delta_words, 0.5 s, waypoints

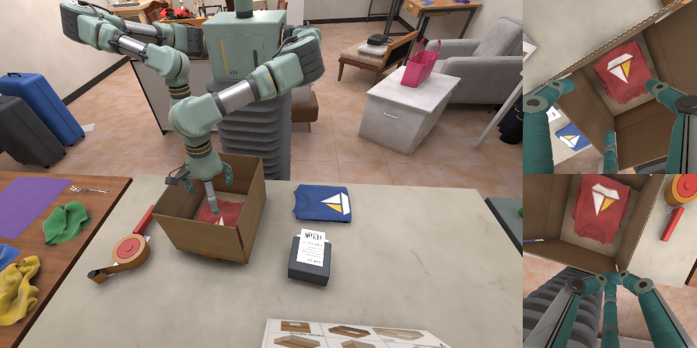R -261 460 633, 1 99 -15, -91 7 41, 0, tips 0 -4 146, 5 4 147, -5 4 146. L -175 493 423, -3 100 -4, -98 -3 22, 110, tips 0 63 147, 55 -32 147, -55 -31 147. Base. Camera 1561, -5 71 70, 100 7 0

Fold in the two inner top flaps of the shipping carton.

R right 44 down 12 away 30 tipaway 1 cw 4 tipright 1 open 40t500527480i468480469m531481470 L down 4 near 20 tipnear 1 ccw 23 tipleft 2t500500500i500500500m500500501 B500500500
